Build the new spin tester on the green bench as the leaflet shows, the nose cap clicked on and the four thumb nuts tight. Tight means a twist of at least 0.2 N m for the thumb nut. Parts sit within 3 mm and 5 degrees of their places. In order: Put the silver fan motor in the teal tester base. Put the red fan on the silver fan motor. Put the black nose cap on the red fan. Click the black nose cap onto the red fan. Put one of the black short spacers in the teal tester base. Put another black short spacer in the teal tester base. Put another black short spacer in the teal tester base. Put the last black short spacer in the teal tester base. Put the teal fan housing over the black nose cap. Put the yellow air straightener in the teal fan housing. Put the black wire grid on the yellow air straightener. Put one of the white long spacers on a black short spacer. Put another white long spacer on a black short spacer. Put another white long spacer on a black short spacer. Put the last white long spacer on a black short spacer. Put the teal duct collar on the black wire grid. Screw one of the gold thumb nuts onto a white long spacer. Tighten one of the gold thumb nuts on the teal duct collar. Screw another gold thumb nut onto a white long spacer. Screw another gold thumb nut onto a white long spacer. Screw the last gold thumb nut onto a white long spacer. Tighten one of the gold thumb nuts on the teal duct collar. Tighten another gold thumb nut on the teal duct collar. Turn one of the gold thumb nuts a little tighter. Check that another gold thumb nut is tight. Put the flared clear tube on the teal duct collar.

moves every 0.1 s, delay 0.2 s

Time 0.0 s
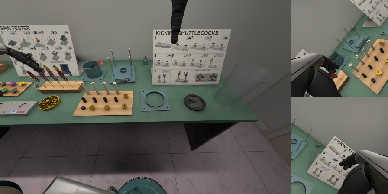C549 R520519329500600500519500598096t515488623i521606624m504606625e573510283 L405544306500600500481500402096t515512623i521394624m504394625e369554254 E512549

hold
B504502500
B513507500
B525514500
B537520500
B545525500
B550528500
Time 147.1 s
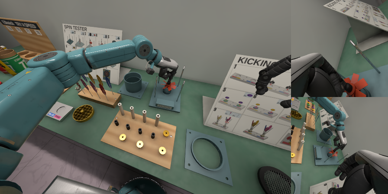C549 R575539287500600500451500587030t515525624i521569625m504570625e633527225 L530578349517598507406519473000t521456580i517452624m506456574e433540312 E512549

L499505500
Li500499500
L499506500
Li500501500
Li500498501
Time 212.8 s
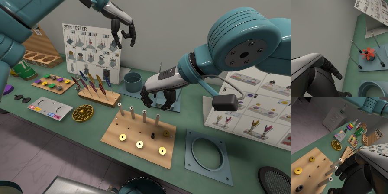C549 R509562293500600501404500529031t516524624i521569625m504569625e602520274 L478540360500600500410500457022t515479625i515427626m507456574e411519305 E512549

R498522485499495500500
R499526492
R499526496
R500527498500499500500
R500526499e501513501
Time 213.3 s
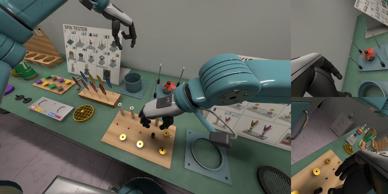C549 R508575284500600500402500521031t516524624i521569625m504569625e603527274 L478541361499600500410500457022t515479625i515427626m507456574e411520305 E512549

R500522500
R500516500
R500509500
hold
hold
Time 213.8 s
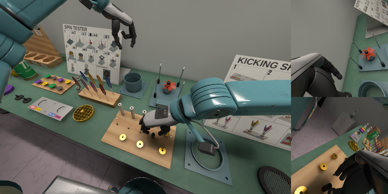C549 R508586284500600500402500520031t516524624i521569625m504569625e603533275 L478540361499600500410500457022t515479625i515427626m507456574e411520305 E512549

hold
R500505500
R500510500
R499512500
R499511500
R500509500
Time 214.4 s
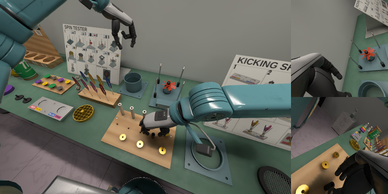C549 R508589284500600500402500520031t516524624i521569625m504569625e603535275 L478540361499600500410500457022t515479625i515427626m507456574e411520305 E512549

R500508500
R500507500
R500507500
hold
hold
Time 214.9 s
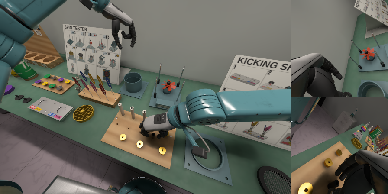C549 R508593284500600500402500520031t516524624i521569625m504569625e603539275 L478540361499600500410500457022t515479625i515427626m507456574e411520305 E512549

hold
Rt500504500i500497500m500496500
hold
Rt499504500i500497500m500496500
Rt499503500i500497500m500496500
Rt500503500i500497500m500496500
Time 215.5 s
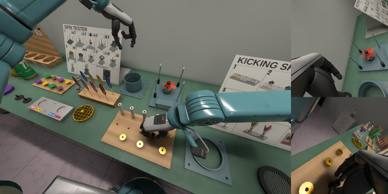C549 R508594284500600500402500520024t516527624i521567625m504566625e603539275 L478540361499600500410500457022t515479625i515427626m507456574e411520305 E512549

Rt500503500i500497500m500496500
Rt500503500i500497500m500496500
Rt500503500i500497500m500496500
Rt500503500i500496500m500495500
Rt500503500m500495500
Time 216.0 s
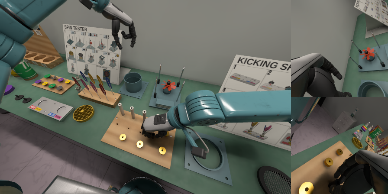C549 R508594284500600500402500520015t515531624i521562625m504560625e603539275 L478540361499600500410500457022t515479625i515427626m507456574e411520305 E512549

Rt500504500i500496500m500495500
Rt500499500i500496500m500501500
Ri500496500
Rt500503499i501500500m501497499
Rt500509498i500499499m501495499
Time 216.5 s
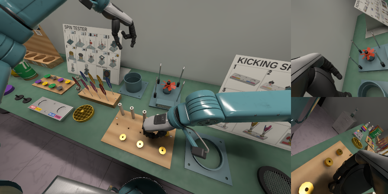C549 R508594284500600500402500520010t515532625i521557625m504556626e603539275 L478540361499600500410500457022t515479625i515427626m507456574e411520305 E512549

Rt500507499i500500499m500496499
Rt500505499
Ri500498500
R500495500t500505498i500497499
R500490500
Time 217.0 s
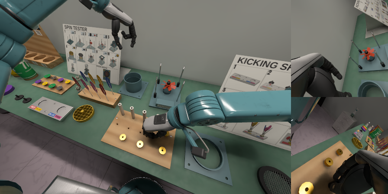C549 R508594284500600500402500520007t516534624i521558625m504556626e603539275 L478540361499600500410500457022t515479625i515427626m507456574e411520305 E512549

R500486500t499505499
R500485499m501496498
R500481500e501486500
R500476500
R500469501t499506498
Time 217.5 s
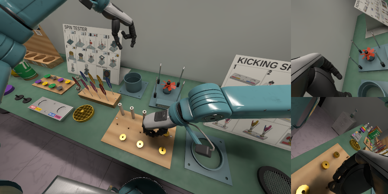C549 R508588284500600500402500520007t516535624i521557625m504555626e603536275 L478540361499600500410500457022t515479625i515427626m507456574e411520305 E512549

R501464501500501500500
R504463505500503501500
R509466511500505500500e506480492
R516469522499508500500
R522471530500511500500
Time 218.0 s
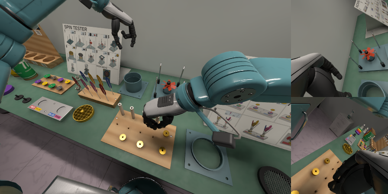C549 R509570285500600501403500523006t516535624i521557625m504555626e604526273 L478540361500600500410500457022t515479625i515427626m507456574e411520305 E512549

R525473535500513500500t499506498i499497499
R526475537500514500500
R527479538500514500500e507491491
R527484537500514500500
R526489536500513499500t499507498m500495498
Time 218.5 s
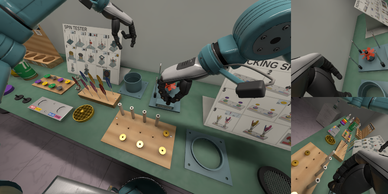C549 R521556302500600500410500543006t516535624i521557625m504555626e609520268 L478540361500600500410500457022t515479625i515427626m507456574e411520305 E512549

R525493535500513499500
R525497535501513500500
R525500534501513500500
R523501530500512500500e500498499
R518501524500509499500
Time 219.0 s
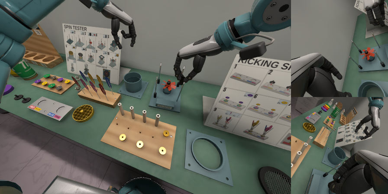C549 R534551321500600500423500563006t516535624i521557625m504555625e611519266 L478540360500600501410500457022t515479625i515427626m507456574e411519305 E512549

R512502516501506499500
R506507509501504500500
R503509504
R501510500
hold
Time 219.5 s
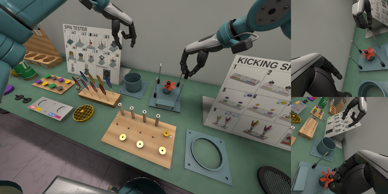C549 R541554331500600500431500573006t516535624i521557625m504555625e611519266 L478541361499600500410500457022t515479625i515427626m507456574e411520305 E512549

hold
hold
R499501500502500499500
R499502500503500498500
R500502500503500498500
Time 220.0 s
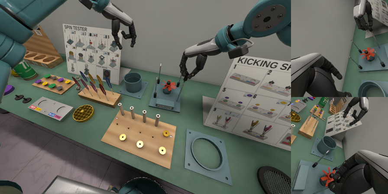C549 R541556330500600501431499573006t516535624i521557625m504555625e611521266 L478540361499600500410500457022t515479625i515427626m507456574e411520305 E512549

R500502500
R500502500
R500503500
R500504500t498507498
R500505500
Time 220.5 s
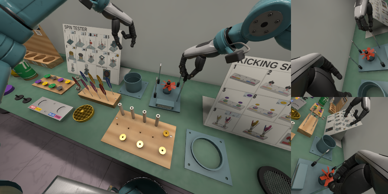C549 R541557331502600504431498573006t516535624i521557625m504555625e612521266 L478540361499600500410500457022t515479625i515427626m507456574e411520305 E512549

R500505500
R500505500
R500505500
R500507500
R500510500
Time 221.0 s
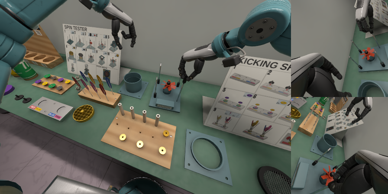C549 R541559331502600504431498573006t516535624i521557625m504555626e612522266 L478540361499600500410500457022t515479625i515427626m507456574e411520305 E512549

R500514500
R500516500
R500518500
R500519500e501505500
R500520500
